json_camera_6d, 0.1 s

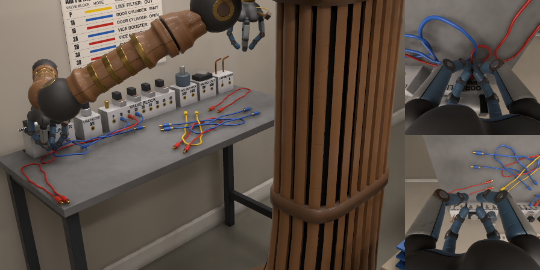R 171 -364 2058, -3 88 47, -100 -5 2, 33, tips 0 -26 178, 26 0 179, 0 26 179, -26 0 179. L -537 34 1777, -11 84 53, 0 53 -85, 7, tips 0 13 177, 16 -1 178, 3 -13 174, -14 3 174. Base. Camera 766, -4 -92 -40
{"right": {"position": [0.171, -0.364, 2.058], "rotation": [-0.046, 0.465, -0.884, -0.998, -0.051, 0.025], "gripper": 0.033, "thumb": [0.000, -0.026, 0.178], "index": [0.026, 0.000, 0.179], "middle": [0.000, 0.026, 0.179], "ring": [-0.026, 0.000, 0.179]}, "left": {"position": [-0.537, 0.034, 1.777], "rotation": [0.994, 0.092, 0.064, 0.005, 0.532, -0.847], "gripper": 0.007, "thumb": [0.000, 0.013, 0.177], "index": [0.016, -0.001, 0.178], "middle": [0.003, -0.013, 0.174], "ring": [-0.014, 0.003, 0.174]}, "base": [0.000, 0.000, 0.000]}

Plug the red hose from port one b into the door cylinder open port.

{"right": {"position": [0.172, -0.365, 2.057], "rotation": [-0.046, 0.465, -0.884, -0.998, -0.053, 0.024], "gripper": 0.033, "thumb": [0.000, -0.026, 0.178], "index": [0.026, 0.000, 0.179], "middle": [0.000, 0.026, 0.179], "ring": [-0.026, 0.000, 0.179]}, "left": {"position": [-0.532, 0.021, 1.765], "rotation": [0.996, 0.076, 0.054, 0.007, 0.517, -0.856], "gripper": 0.039, "thumb": [0.000, 0.029, 0.179], "index": [0.027, 0.000, 0.179], "middle": [-0.001, -0.030, 0.180], "ring": [-0.027, 0.000, 0.179]}, "base": [0.000, 0.000, 0.000]}
